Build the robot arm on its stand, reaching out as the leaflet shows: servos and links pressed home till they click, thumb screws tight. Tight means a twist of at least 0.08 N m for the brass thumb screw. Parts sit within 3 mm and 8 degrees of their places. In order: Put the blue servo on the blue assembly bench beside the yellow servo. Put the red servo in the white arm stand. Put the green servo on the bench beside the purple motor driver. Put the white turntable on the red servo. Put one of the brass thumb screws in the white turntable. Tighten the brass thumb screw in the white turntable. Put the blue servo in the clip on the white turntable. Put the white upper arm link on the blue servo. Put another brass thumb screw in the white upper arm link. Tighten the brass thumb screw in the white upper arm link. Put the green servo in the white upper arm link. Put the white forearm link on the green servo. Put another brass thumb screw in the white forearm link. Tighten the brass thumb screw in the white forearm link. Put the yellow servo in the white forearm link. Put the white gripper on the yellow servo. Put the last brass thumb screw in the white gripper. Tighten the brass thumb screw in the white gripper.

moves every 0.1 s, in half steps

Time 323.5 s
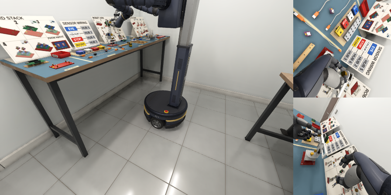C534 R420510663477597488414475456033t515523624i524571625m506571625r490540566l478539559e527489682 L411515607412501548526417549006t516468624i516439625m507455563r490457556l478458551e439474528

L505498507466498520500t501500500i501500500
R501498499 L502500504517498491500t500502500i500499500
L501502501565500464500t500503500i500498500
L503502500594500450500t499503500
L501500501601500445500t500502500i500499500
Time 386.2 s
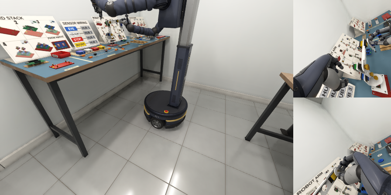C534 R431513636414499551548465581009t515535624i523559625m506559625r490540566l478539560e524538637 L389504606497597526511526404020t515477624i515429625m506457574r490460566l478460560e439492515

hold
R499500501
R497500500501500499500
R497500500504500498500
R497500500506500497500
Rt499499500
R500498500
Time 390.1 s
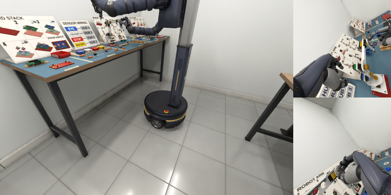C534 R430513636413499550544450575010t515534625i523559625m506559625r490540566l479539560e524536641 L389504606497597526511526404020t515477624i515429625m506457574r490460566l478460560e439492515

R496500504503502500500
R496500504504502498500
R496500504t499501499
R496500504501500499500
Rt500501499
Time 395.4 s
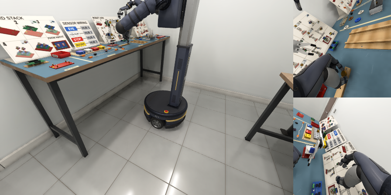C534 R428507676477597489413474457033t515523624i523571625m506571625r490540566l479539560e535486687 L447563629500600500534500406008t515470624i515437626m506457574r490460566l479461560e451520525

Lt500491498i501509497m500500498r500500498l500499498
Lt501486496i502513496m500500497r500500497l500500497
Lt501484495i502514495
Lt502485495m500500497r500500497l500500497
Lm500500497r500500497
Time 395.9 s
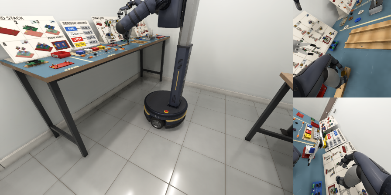C534 R428507676477597489413474457033t515523624i523571625m506571625r490540566l479539560e535486687 L447563629500600500534500406005t515468624i516439625m507457571r490460563l479461557e451520525

L500498500t501487496i502512496m500500497l501499498
L500484500i502513496m500500497r500500497l501499498
L501468499500498503500m500500497l500499498
L501454499508498510500m500500497r500500497l500500498
L499444499514496518500i502512496m500500497r500499497l500500498
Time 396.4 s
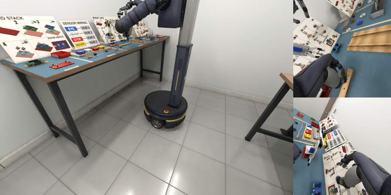C534 R428507676477597489413474457033t515523624i523571625m506571625r490540566l479539560e535486687 L447556629495600504535506406005t515468624i515439625m507456566r491460559l479460553e450519525

L499444499521494527500t501488497m500500497l500499498
L499448499527492535500t502489497i502511497e503508476
L499452499530490538500t501489497m500499498r499499499
L500454497532492539500t501490497i501510497
L500456497533492541500t501491497i501509497r499498499
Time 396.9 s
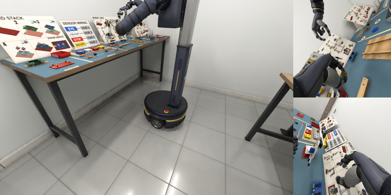C534 R428507676477597489413474457033t515523624i523571625m506571625r490540566l479539560e535486687 L445541629461588528534542416006t515468624i515439625m507455563r490458556l478459551e452522518

L499458499533490541500t501492498i501507498
L497458500533490541500t501493498
L496458502533490541500t501492498e529534489
L496458502532490542500i501508498e529532494
L496460502532490542500e531532498
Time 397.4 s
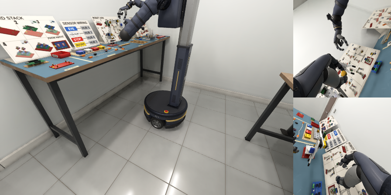C534 R428507676477597489413474457033t515523624i523571625m506571625r490540566l479539560e535486687 L443527630429554546517576437007t515469624i516439625m507455563r490457556l478459551e460532515

L496460502533490541500e528530501
L497460500533490541500e524524506
L496462502532492539500t500493498i501506498e516516512
L492466503529492537500t500494498m500500501e508508518
L482472508523492531500r500500501l500500501
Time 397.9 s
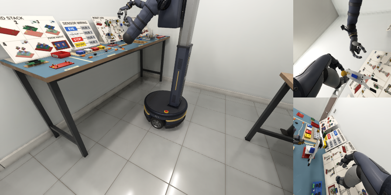C534 R428507676477597489413474457033t515523624i523571625m506571625r490540566l479539560e535486687 L441515630413510549490592463007t515469624i516439625m507455563r490457556l478459551e465537517

L474478514517494523500t501493498i501507498
L475488515511498512500t501490497i501510497
L481496512t501487496i502512496
L486498506m500500499r500500499l500500499
L492500503i502513496
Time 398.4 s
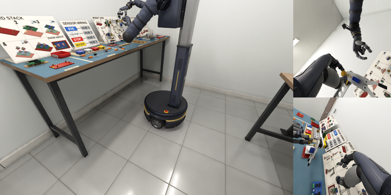C534 R428507676477597489413474457033t515523624i523571625m506571625r490540566l479539560e535486687 L435512634412500548483594469006t515468624i516439625m507455563r490457557l478459552e464536522

L496502502t501486497
Lt501486496
L499500501t501487496
Lt501489497i502511497
Lt501492498i502509498
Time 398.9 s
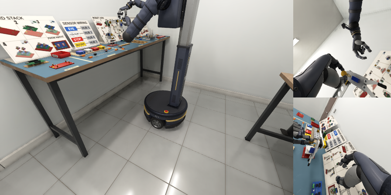C534 R428507676477597489413474457033t515523624i523571625m506571625r490540566l479539560e535486687 L435512634412500548483593469006t515468624i516439625m507455563r490457556l478459551e464536522

Lt500493498i501508498
Lt500495499i500505498
L496500502t500496499i500504498m500500502r500500501l501500501
L492500506t500497499i500503499m500500503r500501502l501501502
L490500508t500496499i500504499m500501504r500501503l501501503
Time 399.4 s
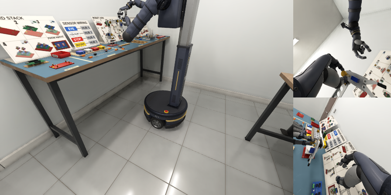C534 R428507676477597489413474457033t515523624i523571625m506571625r490540566l479539560e535486687 L434512634412500548483593469007t515469624i515438625m507456564r490458557l478459552e464536523

L492500506t501492498i501508498l501501502
L494500503t501490497i502511497m499500500r500499499l500499500
L496500502m500499498l500499498
L496500502i502509497
Lm500499498r500499498
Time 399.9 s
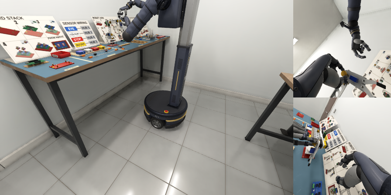C534 R428507676477597489413474457033t515523624i523571625m506571625r490540566l479539560e535486687 L432513636412500548483593469006t515468624i516439625m507455565r490457557l478459552e463535524

Lt501491498l500500499
Lt501490497i501510497m500500498
Lt501488497i501512497
hold
Lt501489497i501511497
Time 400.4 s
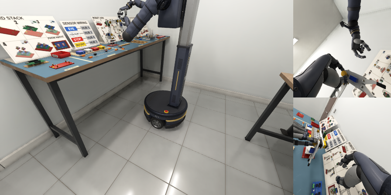C534 R428507676477597489413474457033t515523624i523571625m506571625r490540566l479539560e535486687 L432513636412500548483593469006t515468624i515439626m507455562r490457556l478459551e463535524

L497500500t501492498i501509497
L496500502496500502500t501494498i501506498
L497500500464498519500t501496499i501504499m500500502r500501501l501500501
L497500500426500541500t500497499m500500503r500501502l501500502e451450450
L496500499408502549500t500495499i501505499m500501504r500501503l501501502e436424448
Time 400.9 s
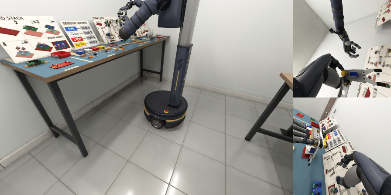C534 R428507676477597489413474457033t515523624i523571625m506571625r490540566l479539560e535486687 L431513636412500547467570437007t516468624i516438626m507455564r490458558l478459552e458530518

L499500499408502549500t499495499i501506498e432406462
L500500500410502548500e427380485
L499498501412502547500
L499498501410500546500t499494498m500499499r500500499e442334528
L500500500409500547500t500491498i501508498l500499499
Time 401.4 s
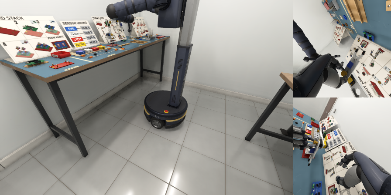C534 R428507676477597489413475457033t515523624i523571625m506571625r490540566l479539560e535486687 L431512636412500547454481413006t516469624i516438625m507456566r490458559l479460553e440496517

R500500497e500498500 L499500499413500545500t500493498i501507498e485330562
L497500497445500528500t500498500i500502500m500501500l500500499
L497498497486498504500t500502500i500499500m500501501r500500501l500501501
L500500500537500477500t500503500i500498500
R499498499 L500500503576500458500t500504500i500497500
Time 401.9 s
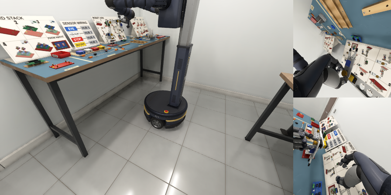C534 R428507676477597489413474457033t515523624i523571625m506571625r490540566l479539560e535486687 L431512636412501547455468417009t516471624i516437625m507456566r490458559l478460553e438480522

L499502499590500452500t500504500i500497500e530672446
L501500499591500453500
L503500500590500454500t499502500i500498500m500500502r500501503l501500502e571664481
L503502500590498454500r500501505l500500503e581642503
L501504499591498453500t499494500i500505500m499500508r500502506l501501506e581614524
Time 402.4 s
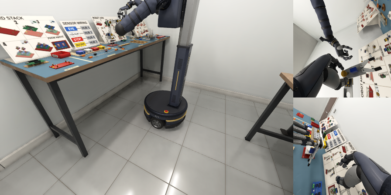C534 R428507676477597489413474457033t515523624i523571625m506571625r490540566l479539560e535485687 L431512636412502547463559428014t516474624i516433626m507457568r490459563l478460556e452523515

L503504497595500451500t500495500i500505500
L504500498588500456500t500495500e562564553
L504500498553500475500t500497499i500504499m500500501
L503500500510498498500t500492498i501509497m500500497r500499498l500500498
L500500500460498523500t501490497i501510497r500500497
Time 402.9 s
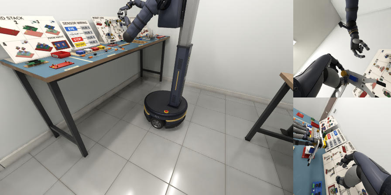C534 R428507676477597489413474457033t515523624i523571625m506571625r490540566l479539560e535485687 L431513636412501547480590461006t515469624i516438625m506457573r490460565l479461559e465536523

L499498499421500542500t501489497i501510497m500500497l501500497e445448450
L501498499410502548500t501489496i502511496m500500497r500500497l501499497e427418453
R500500500 L500500500410502548500t500488496i502513496m500500497r500500497e423396468
L501500501410502548500m500500497l500500498
L504498501412502547500t500486496i502514495m500500497r500500497l500500498e430350509
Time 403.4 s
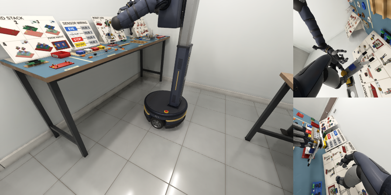C534 R428507676477597489413475457033t515523624i523571625m506571625r490540566l479539560e535486687 L431513636412500547453516413006t516468624i516439625m506456568r490460561l479460555e447513514

L503498500409500547500t500485496i503514495m500500497l500500498
L500500500405500549500t500485496i502513496m500500497r500499497l500499498
L500500500417500541500t500491498i501508498m500500499r500500499l500500499e483342560
L500498497454500521500t500499500i500502500m500500501r500500501l500500501
L501498499501500496500t500502500i500499500m500500502
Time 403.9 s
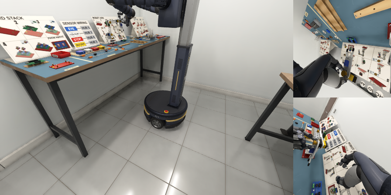C534 R428507677477597488413474457033t515523624i523571625m506571625r490540566l479539560e535485687 L432513636412500548459448425007t517469624i516438626m506456566r491460559l479460553e438474525

L501498499551500471500t500503500i500498500
L501498499581500455500t500503499i500497499e516648444
L500500497590500452500
L500500500590498454500t500501500i500497500m500500501r500500501l500501501e561672469
L500502500590498454500t499501500i499497500m500501503r500500503l501501502e577660489
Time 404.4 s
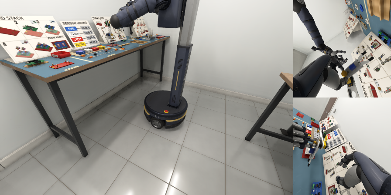C534 R428507676477597489413475457033t515523624i523571625m506571625r490540566l479539560e535485687 L432512636412502547456531416012t516473624i516435625m506456568r491460560l478461555e445510514

L501502499590498454500t499501501m500501504r500500504l501501503e585636510
L500502497591498453500t499496500i500503500m500500506r499500506l500500505e581608530
R499500499 L498500496595498451500i500503500e572580549
L500502497582500460500t499495500l500500502
L501500501543500482500t500499500
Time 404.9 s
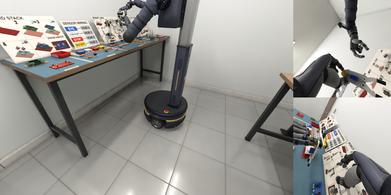C534 R428507676477597489413474457033t515523624i523571625m506571625r490540566l479539560e534485687 L431513636412501548483593467008t515469624i515436625m507457574r490460566l479461560e465536522

R501500501 L501500501t501489497i502511497m500500498r500499498l501500498
Lt503478492i504522492m500500497r500500497l501500497
L500498500500500500500t503472488i504526489m500500497
L501498501t503474490i504523490m500500497r500500497l501500497
Lt503475490m500500497r500500497
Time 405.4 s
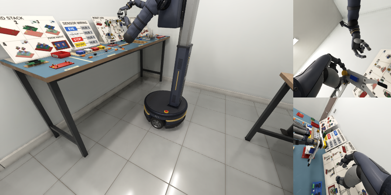C534 R428507676477597489413475457033t515523624i523571625m506571625r490540566l479539560e535486687 L431513635412500547483593468003t513467623i524441625m507457571r490460563l479461557e466537524

Lt506475490i496521490m500500497l500500498
Lt509474488i490517491m500500497r500500497l500500498
L504498501478500512500t511474488i491518491m500500497l500500498
L503498503439500531500t512475489i492519490m500500497r500499497l500499498e462468458
L499496499416500545500t514479492i499520491m500500497l500499498e436436448
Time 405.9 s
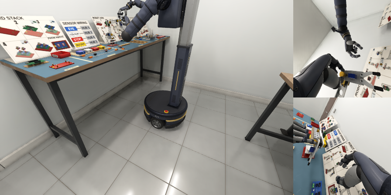C534 R428507677477597488413474457033t515523624i523571625m506571625r490540566l479539560e535486687 L431513637412501547470576442002t504466622i516442624m507456566r490460559l479460553e462534520

L498496493409500550500t513482495i502515494m500500497r500499498e424410456
R500498494 L498494493410500548500t509487497i502509497m500499498r500499498l500499498e421386471
R500500497 L499496499412502547500t504491498i501507498m500499498
L501498501410502548500t501495499i501504499r500499499l500499499e430338518
L501498501408502549500m500499500r500498500
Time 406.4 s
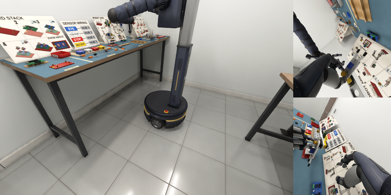C534 R427507676477597489413475457033t515523624i523571625m506571625r490540566l479539560e535486687 L431513636412499547453489412007t513469624i516439625m507455563r490459556l478459551e442501516

L500498500405500549500r500499500
L500498497431500535500t499497499i500502499
R503498503 L501498499t500501500i499500500m500501500r500501500
L501500501522500485500t500502500i500499500e501534484
L501498501566500463500t500503500i500498500
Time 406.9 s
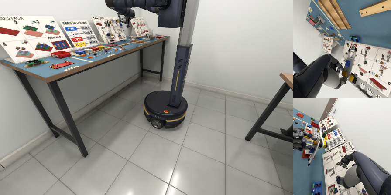C534 R428507676477597488413474457033t515523624i523571625m506571625r490540566l479539560e535485687 L432512636412500547456463418009t513471624i516437625m507456563r490458557l478459551e438480523

L501500499585500453500t500504500i500497500e526660445
L500502497590500452500
R501500501 L499500499591500453500m500500502r500501502l500501501e571668475
L500502500590498454500t502501500i500498500m500500506r500502503l500501504e585650499
L501504499590498454500t503496500i500502500m499501511r500501509l501502509e587626520
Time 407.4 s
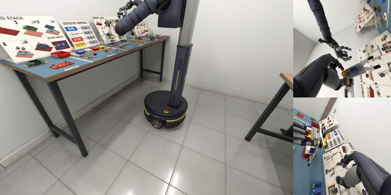C534 R428507676477597489413474457033t515523624i523571625m506571625r490540566l479539560e535485687 L431512636412502547461555426014t513474624i515434625m507456567r490460559l478460553e452522514

L500504497592498451500t502495500i500503500e580596540
R499500499 L500502497595498451500
L503500500566500468500t500499500i500501500m500499502l500500501
Lt501490497i501511497m500499499r500500499l500500499
R501498501 L500500500472500516500t502479492i503521492m500500497r500500497l500500497
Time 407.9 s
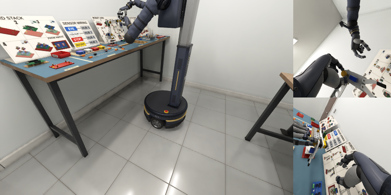C534 R428507676477597489413474457033t515523624i523571625m506571625r490540566l479539560e534485687 L431513636412501547482592464007t515469624i516438625m506456573r490460565l479461559e467538523

R501498499 L499500499428500538500t503472489i504526489l501500497e452460454
L499498499413500548500t503475490i504523490m500500497r500500497e429428450
L500500500413502548500t502476491m500500497r500500497l501499497e423406463
L503500503413502545500m500500497e421384480
L503500503413500545500t504477491i500522490m500500497r500500497
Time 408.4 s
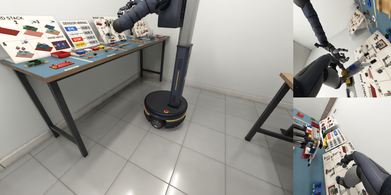C534 R428507676477597489413475457033t515523624i523571625m506571625r490540566l479539560e535485687 L431512636412500547454524414004t514468623i520440625m506457569r491460561l479460555e449517514

L503500503412500547500t505478492i500520491m500500497r500500497l500500498e432338525
L503500500409502547500t505479492i498519492m500500497l500500498
L503500500407500546500t505481493
L500500500438500530500t502492498i500507498m501500500r500499500l500500501
Lt499500500i507501500m500500502r500500501
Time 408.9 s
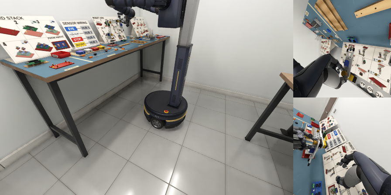C534 R428507676477597488413474457033t515523624i523571625m506571625r490540566l479539560e535486687 L431513636412500548459447425006t516469624i517439625m507457566r491460558l479460553e438477524

L501498499527500482500t497501500i507499500
L500500497570498461500t498502500i504499500e510622450
R496500496 L500502497588498453500
L501500499591500453500t501503500i500498500m500500501r500500501l500500501
R501500501 L500502500590500454500e575668476
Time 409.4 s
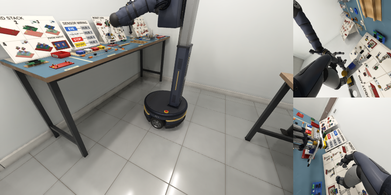C534 R427507676477597489413475457033t515523624i523571625m506571625r490540566l479539560e534485687 L431512636412501547454522414010t514472624i523437625m506457568r491460560l479460554e444508514

R504500504 L501502501590500454500i497498500m500500502r500500502l500500502
L500502500590498454500t501496501i493497501m500500506r499500506l500501505e589622524
R500500497 L498504496591498453500i493498501
L500500497591498453500t501496500i495501500e565562553
L501500499564500468500
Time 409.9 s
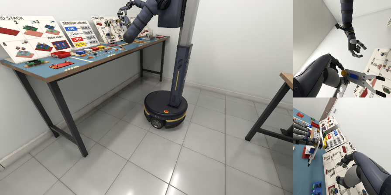C534 R428507676477597489413475457033t515523624i523571625m506571625r490540566l479539560e535486687 L431513636412502547479588458008t515469625i516434626m506457574r490460566l478461559e465537521

R502500504 L503498503t501494499i500506499l501500500
R501498501 Lt501488497i501510497m500500498r500499498l501499498
Lt502482494i502515495m500500497r500500497
Lm500500497l501500497
Lt502485495i502512496m500500497r500500497l500500497
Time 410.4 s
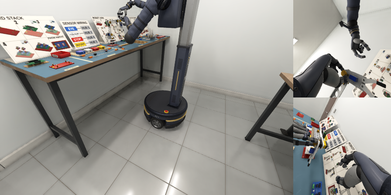C534 R428507676477597489413475457033t515523624i523571625m506571625r490540566l479539560e535485687 L431513636412500547483593468005t515467624i515438625m506457571r490460563l479460558e467538524

R501500501 Lm500500497r500500497
Lt502486496i502511497m500500497l500500498
L503500500485500508500m500500497r500500497l501499498
L500500500448500528500t501487496i501510497m500500497l501499498
L500500500420500544500t501488496i501509497m500500497r500499497l500499498e441446449
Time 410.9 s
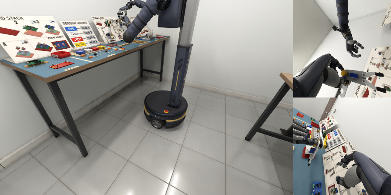C534 R428507676477597489413474457033t515523624i523571625m506571625r490540566l479539560e535486687 L431513636412501547475584452005t515467624i516438625m506456567r490460559l479460554e465536520

L500500500412500547500t501490497i501508497m500500497l500500498e424420456
L501498501413502545500i501507498r500499498l500500498e421398471
L503498503413502545500i501508498m500499498l500499498
L501500501412502547500t501486496i502510497r500499499e423344511
L501500501410502548500i502511497r500499499
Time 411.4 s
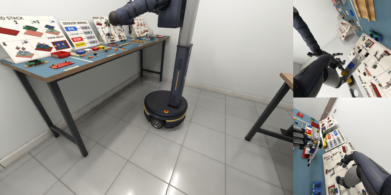C534 R428507676477597489413475457033t515523624i523571625m506571625r490540566l479539560e535486688 L431513636412500547453505412006t515468624i515438625m506456563r490459557l478459551e443506515

L500500503408500549500i502510497r499499499
L500500500421498539500t501492498i501506498r500499500
R500500500 L499498499457498521500t500499500i500501500r500500501
L499498499503498494500t500502500i500499500e500496500
L500500500552500469500t499503500i499498500r500501500e505586462
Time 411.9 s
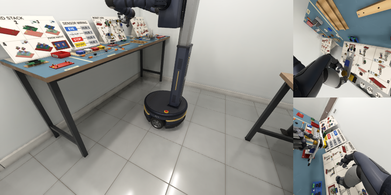C534 R428507676477597488413474457033t515523624i523571625m506571625r490540566l479539560e535486687 L431512636412500547457458420008t515470625i516437625m506455563r490458557l478458551e438479523

L500500500584500455500t500503500i500496500
L500500497591500450500t500502500i500497500
L500500497590500452500i500499500e571672470
L500502500588498456500t500502500i500499500m500501505r500502503l500501501e586656491
L500504500587498457500t500502500m500500506r500501506l500502505e593634514
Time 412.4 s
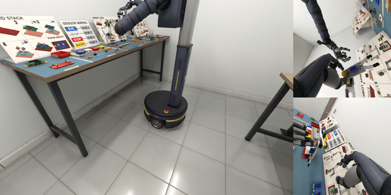C534 R428507676477597489413474457033t515523624i523571625m506571625r490540566l479539560e535485687 L431512636412502547459549423013t515473625i516434625m506456565r490460558l478459551e452522514

L500504497588498456500t500496500i500503501m500501511r500501509l501502509e585604531
L500502497591498453500
L501500499580498459500i500504500m500500505
L503500500543498479500t500494498i500506498l500500501
R501500501 L501500501497500503500t500498500i500502500
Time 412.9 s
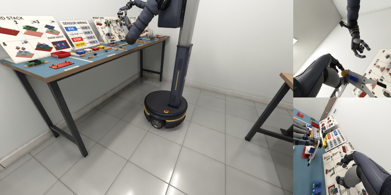C534 R428507676477597489413474457033t515523624i523571625m506571625r490540566l479539560e535486687 L431513636412501547483593466007t514469624i515438625m507456574r490460566l479461560e469540523

L500500500449500529500i500501500e466474466
L499500499419500545500t501497499i500502499e436444448
L499500499412500547500t501493498i501507498m500500498r500499498l500500498e425422454
L500500500413502545500t500493498i501508498m500500497r500500497e419398470
L501500501416502545500t499493498i501509498l501500497
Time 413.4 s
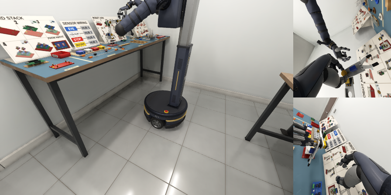C534 R428507676477597489413474457033t515523624i523571625m506571625r490540566l479539560e535486687 L431513636412500547457541420006t516468624i515438625m507456573r490460564l479461558e453523514

L501500501416502545500t499492497i501509497m500500497r500500497e421350510
L501500501412500544500t499493498i501507498m500500497r500500497l501499498
L501500501409500547500t500493498i501505498m500500497l500500498
L501500499419500542500t500496499i501504499m500500499
R501498499 L500500497453500522500t500499500i500501500m500500501r500500501l500501501e495408538
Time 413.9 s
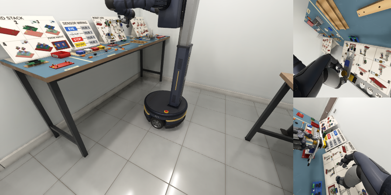C534 R428507676477597489413474457033t515523624i523571625m506571625r490540566l479539560e535486687 L431512636412499548460449424007t515469624i516438625m507456569r491460561l479461555e438482523

L500500497497500497500t500501500i500499500m500500502
L500498497544500472500t500502500i500498500
L501498499578500455500t500503500i500497500
L500500497590498452500t500503500i499496500e544672451
R501500501 L500500500591498453500
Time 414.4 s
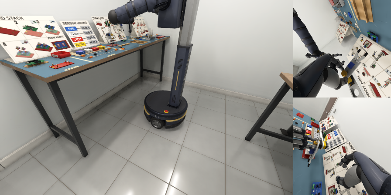C534 R427507676477597489413475457033t515523624i523571625m506571625r490540566l479539560e535486687 L431513636412502547453501412012t515472624i515435625m507456571r491460562l479461556e443504515

L501500501590500454500m500500502r500500502l500500501e589664488
L499502499587500457500t500501500i500498500l500500502e595640508
L497502497587498457500t500497500i500503500m499500503r499500504l500500503e589608529
L499504499588498453500t500490498i501509498m499500501r499500502l500500502
L501500499584498458500t500496500i500503500m500500501r500500502e558550555
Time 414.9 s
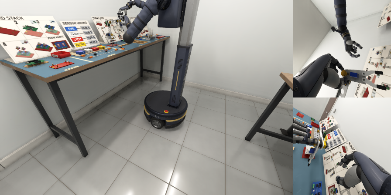C534 R428507676477597489413475457033t515523624i523571625m506571625r490540566l479539560e535486687 L431513636412502547477586455007t515469624i515437625m506456573r490460565l479461559e465537519

L503500500553498475500t501492498i501507498
Lt503483494i503517494m500500497r500499498l501499498
L501498499503500500500t504472488i505527488r500500497
L501498499t504474490i505524490m500500497l501500497
Lm500500497r500500497l500500498
